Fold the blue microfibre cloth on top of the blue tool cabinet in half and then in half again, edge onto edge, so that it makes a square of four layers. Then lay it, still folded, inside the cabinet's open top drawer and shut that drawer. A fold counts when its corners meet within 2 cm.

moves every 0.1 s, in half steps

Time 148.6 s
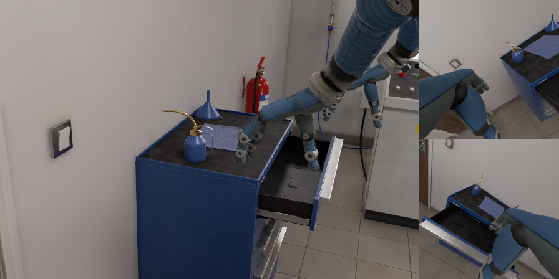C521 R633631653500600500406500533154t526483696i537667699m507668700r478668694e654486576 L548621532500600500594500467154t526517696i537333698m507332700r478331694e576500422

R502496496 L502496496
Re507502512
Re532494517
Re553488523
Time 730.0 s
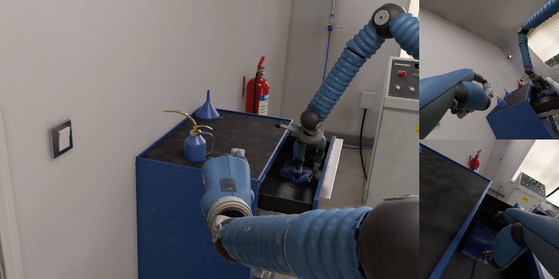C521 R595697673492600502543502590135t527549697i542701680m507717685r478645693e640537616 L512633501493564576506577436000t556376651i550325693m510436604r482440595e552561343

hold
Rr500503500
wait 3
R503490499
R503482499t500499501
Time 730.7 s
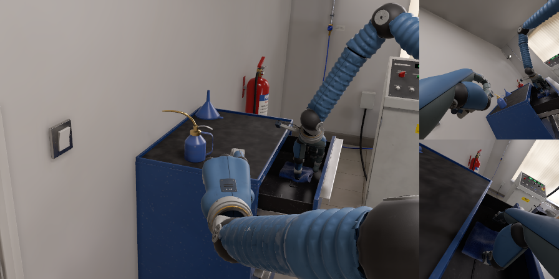C521 R595697673491600502543502590135t527548697i542701680m507717685r478648693e640536616 L512633501493564576506577436000t556376651i550325693m510436604r482440595e552561343

R503474499
R502472496
R499470497501500498500
R499468497
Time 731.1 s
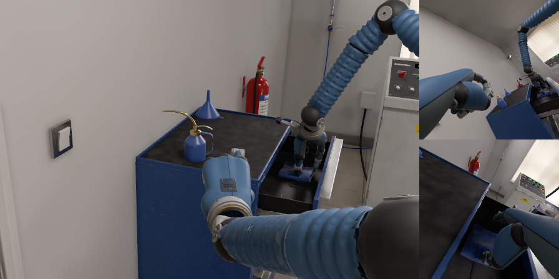C521 R595693673492600502543502590136t527547698i542701680m507717685r478648693e642533615 L512633501493564576506577436000t556376651i550325693m510436604r482440595e552561343

R498470499
R497470501
R497478501
hold
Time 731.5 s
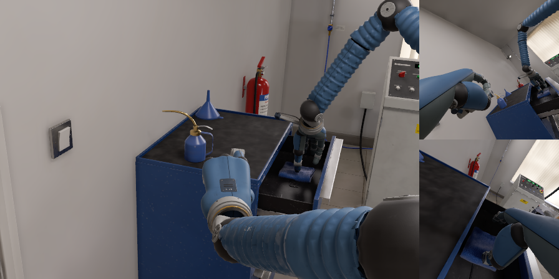C521 R595689673492600502543501590136t527547698i542701680m507717685r478648693e643531615 L512633501493564576506577436000t556376651i550325693m510436604r482440595e552561343

hold
hold
Ri499498502m500496503r500497500
Ri497498502m499494504r499494500
Ri498495503
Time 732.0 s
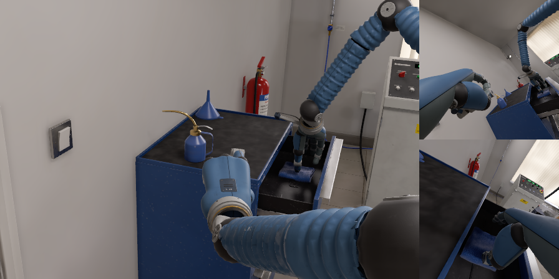C521 R595689673492600502543501590133t527547698i541700681m507714687r478645693e643531615 L512633501493564576506577436000t556376651i550325693m510436604r482440595e552561343

Ri499495503m498494503r499494500
Ri500495503m498494503r500494500
Ri500495503m499494503r500494500
Ri500495503m500494503r500494500
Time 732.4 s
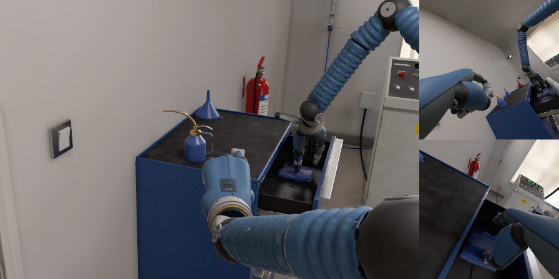C521 R595689673492600502543501590126t527548698i540693685m505706691r477637693e643531615 L512633501493564576506577436000t556376651i550325693m510436604r482440595e552561343

Ri500495503m500494503r500495500
Ri500495503m500494503r500495500
Ri500494503m500494503r500496500
Ri500494503m500494503r500496500
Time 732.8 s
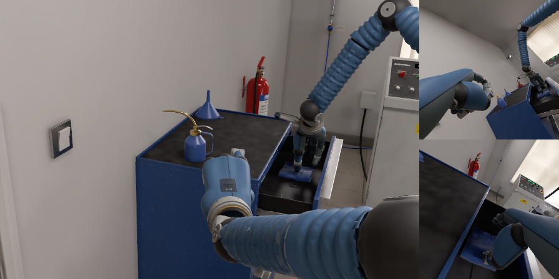C521 R595689673492600502543501590119t527547698i540686689m505699695r477631693e643531615 L512633501493564576506577436000t556376651i550325693m510436604r482440595e552561343

Ri500494503m500494503r501496500
Rt500501499i500494502m500494502r501496500
Rt499496499i500494502m500494502r500496500
Rt499495500i500494502m500494502
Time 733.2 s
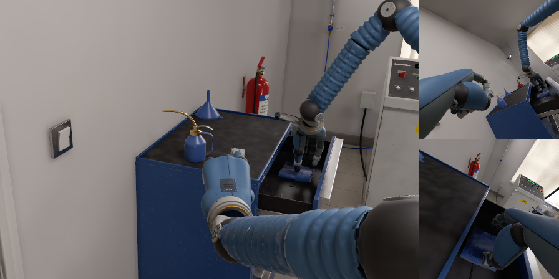C521 R595689673492600502543501590111t527547698i539678692m505691698r478626693e643531615 L512633501493564576506577436000t556376651i550325693m510436604r482440595e552561343

Ri500494502m500494502
Rt500495500i499494502m500494502
Rt499495500i499494502m500494502
Rt499495500i499494502m500494502
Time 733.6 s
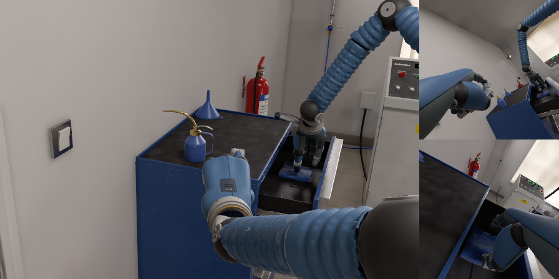C521 R595689673492600502543501590111t526540698i539671695m506683701r478625693e643531615 L512633501493564576506577436000t556376651i550325693m510436604r482440595e552561343

Rt499496500i500494502m500494502
Ri500494502m500494502
Ri500494502m500494502
Ri500494502m500494502
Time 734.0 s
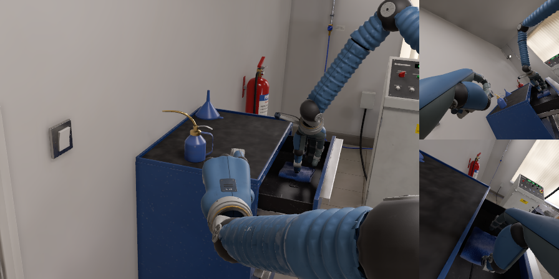C521 R595689673492600502543501590107t525537698i538663698m506675703r478625693e643531615 L512633501493564576506577436000t556376651i550325693m510436604r482440595e552561343

Ri500494501m500494501
Ri500494501m500494501
Ri500494501m500494501
Ri500494501m500494501
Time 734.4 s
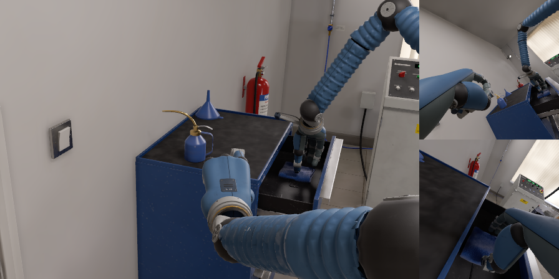C521 R595689673492600502543501590099t525536698i538655699m506668705r478625693e643531615 L512633501493564576506577436000t556376651i550325693m510436604r482440595e552561343

Rt500501500i499494501m500494501
Ri499494501m500494501
Ri500494501m500494501
Ri500494501m500494501
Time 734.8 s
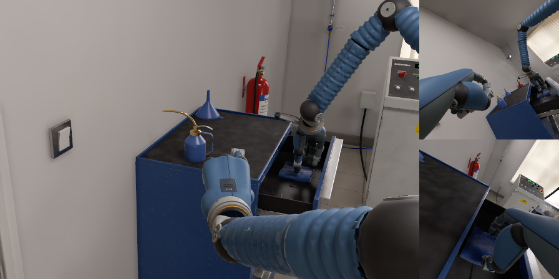C521 R595689673492600502543501590091t525537698i538647700m506660706r478625693e643531615 L512633501493564576506577436000t556376651i550325693m510436604r482440595e552561343

Ri500494501m500494501
Ri500494501m500494501
Ri500494501m500494501
Ri500494500m500494500
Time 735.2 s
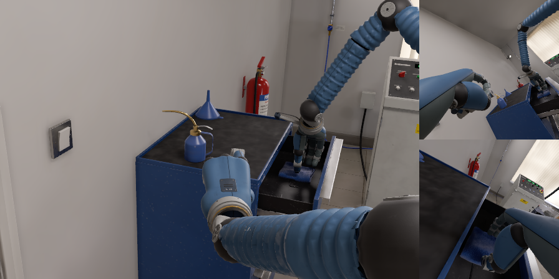C521 R595689673492600502543501590083t525537698i538639702m506652708r478625693e643531615 L512633501493564576506577436000t556376651i550325693m510436604r482440595e552561343

Rt500499500i500494500m500494500
Ri500495500m500494500
Ri500495500m500494500
Rm500494500
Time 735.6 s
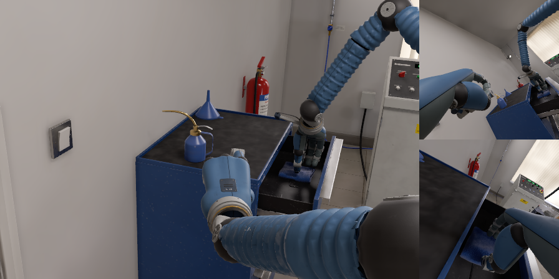C521 R595689673492600502543501590076t525537698i538632702m506644708r478625693e643531615 L512633501493564576506577436000t556376651i550325693m510436604r482440595e552561343

Rm500495500
Ri500498500m500496500
hold
Rm500498499
hold
Rm500499499
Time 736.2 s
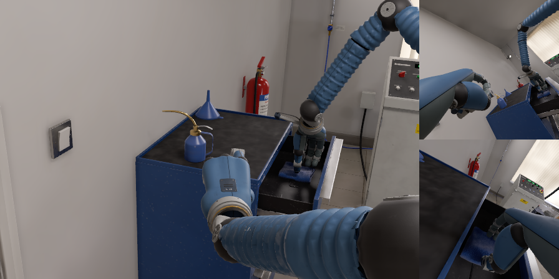C521 R595689673492600502543501590071t526536698i537629702m506636706r478625693e643531615 L512633501493564576506577436000t556376651i550325693m510436604r482440595e552561343

Rm500498499
hold
R504496497m500498499
R511496496499498497500m500498499
R518498495499496493500m500498499
R523500493500494491500m500498499
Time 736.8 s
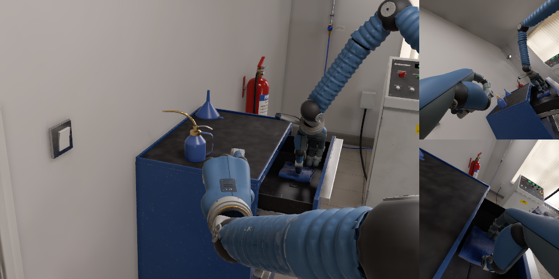C521 R596689673495600501542501591069t526536698i537629702m506634705r478625693e644531615 L512633501493564576506577436000t556376651i550325693m510436604r482440595e552561343

R523502493500494491500m500498499
R518500495m500498499
Rm500498499
Rm500498499
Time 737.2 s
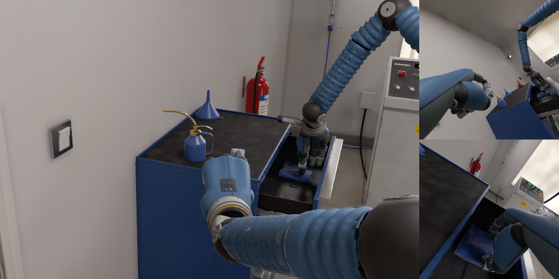C521 R599690672498600501540500592068t525536698i537629702m506631703r478625693e644530615 L512633501493564576506577436000t556376651i550325693m510436604r482440595e552561343

Rm500498499
Rm500498499
Rm500498499
Rm500498499
Rm500498499
R501500498m500498499
R501504498497500501500
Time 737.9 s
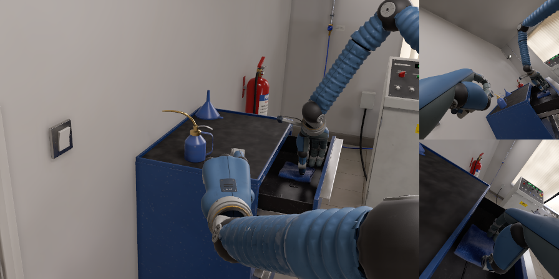C521 R599690672498600501540500592066t526536698i537629702m507627701r478625693e644531615 L512633501493564576506577436000t556376651i550325693m510436604r482440595e552561343

R501510498m500498499
R503510499497500501500
R503510499497500501500m500498499
R503508499496500503500
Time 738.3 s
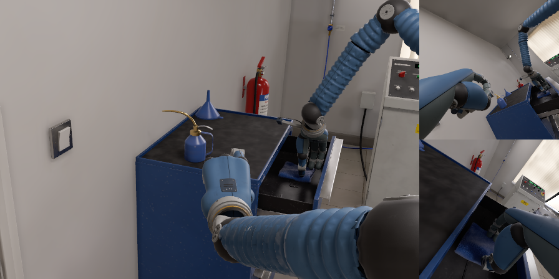C521 R599693673497600499540502592065t526536698i537629702m507625700r478625693e644533616 L512633501493564576506577436000t556376651i550325693m510436604r482440595e552561343

R503508499496500503500
R503508499496500503500
hold
hold
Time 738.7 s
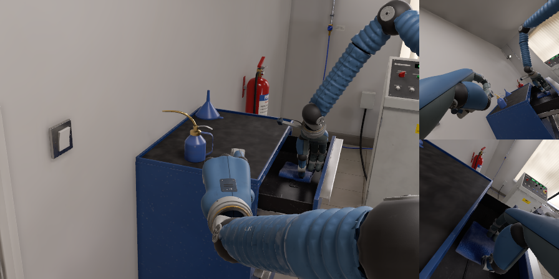C521 R599694673496600497540505591064t526536698i537629702m507624700r478625693e645534618 L512633501493564576506577436000t556376651i550325693m510436604r482440595e552561343

R502496496
hold
hold
hold
R503498499497500501500
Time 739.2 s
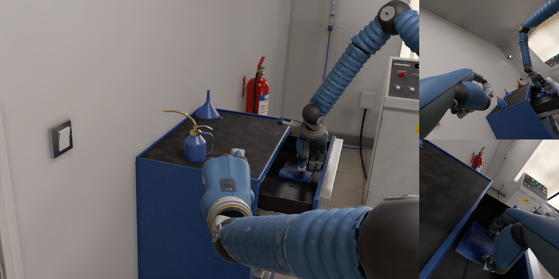C521 R599694673496600497540504591064t526536698i537629702m507624700r478625693e645534617 L512633501493564576506577436000t556376651i550325693m510436604r482440595e552561343

R503498499496500503500
hold
hold
hold
hold
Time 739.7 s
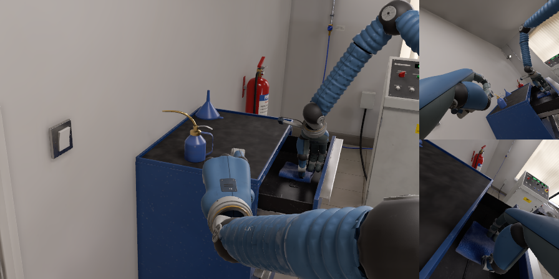C521 R599695673495600495540506591064t526536698i537629702m507624700r478625693e646534618 L512633501493564576506577436000t556376651i550325693m510436604r482440595e552561343

hold
Rt501508500
Rt500506500
Rt500506500
Rt500507500
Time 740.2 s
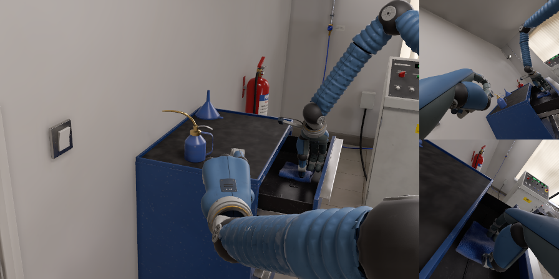C521 R599695673495600496540506591058t526543698i537629702m507624700r478625693e646534618 L512633501493564576506577436000t556376651i550325693m510436604r482440595e552561343

hold
Rt501507500
Rt501507500
Rt501508499
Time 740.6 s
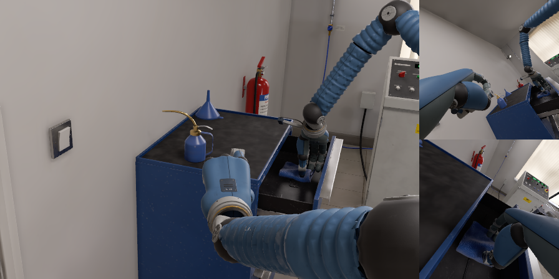C521 R599695673495600496540506591050t527551698i537629702m507624700r478625693e646534618 L512633501493564576506577436000t556376651i550325693m510436604r482440595e552561343

Rt501507499
hold
hold
hold
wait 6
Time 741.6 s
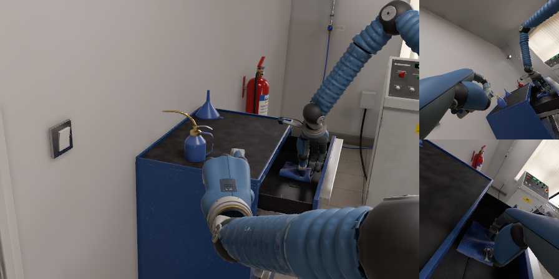C521 R599695673495600496540506591043t528558697i537629702m507624700r478625693e646534618 L512633501493564576506577436000t556376651i550325693m510436604r482440595e552561343

R500500496505500498500
R501504494512498497500
R500508491518498495500
R500508491520498494500
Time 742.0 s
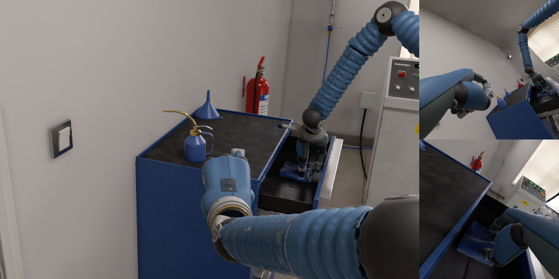C521 R599696672497600503540499592043t528558697i537629702m507624700r478625693e641535616 L512633501493564576506577436000t556376651i550325693m510436604r482440595e552561343

R500508491519500493500
R502506492516500494500
R503504495511500496500
hold
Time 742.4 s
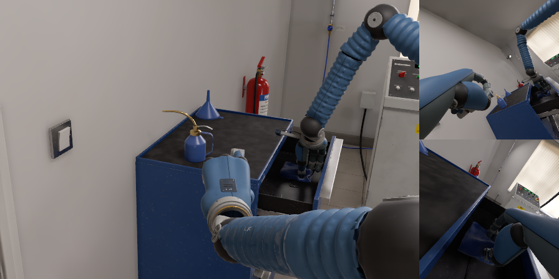C521 R599697672500599512539489591042t528558697i537629702m507624700r478625693e633537610 L512633501493564576506577436000t556376651i550325693m510436604r482440595e552561343

hold
hold
Ri499503499m501504500
hold
R503500499m500504500
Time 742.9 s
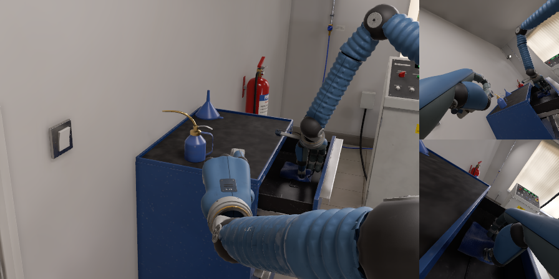C521 R599697672500599512539489591044t528559697i537631701m507626700r478625693e633537610 L512633501493564576506577436000t556376651i550325693m510436604r482440595e552561343

Ri500504499m500504500
Ri500505500m500504500
Ri500505500m500504500
Ri500505500m500505500
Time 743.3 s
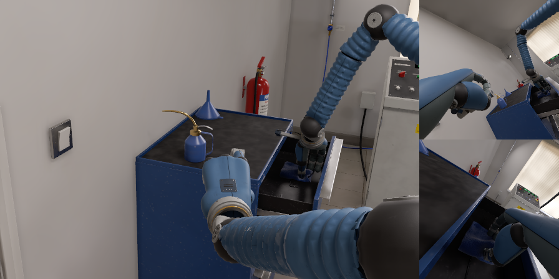C521 R599697672500599512539489591048t528559697i537636701m507630700r478625693e633537610 L512633501493564576506577436000t556376651i550325693m510436604r482440595e552561343

hold
Ri500504499m500504500
Ri500504499
hold
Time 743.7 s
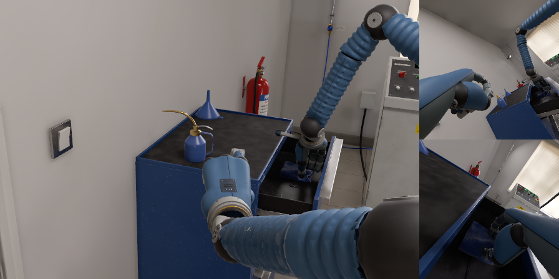C521 R599697672500599512539489591053t528559697i537640700m507634699r478625693e633537610 L512633501493564576506577436000t556376651i550325693m510436604r482440595e552561343

hold
hold
R504502500499500502500
R504502500497500501500
hold
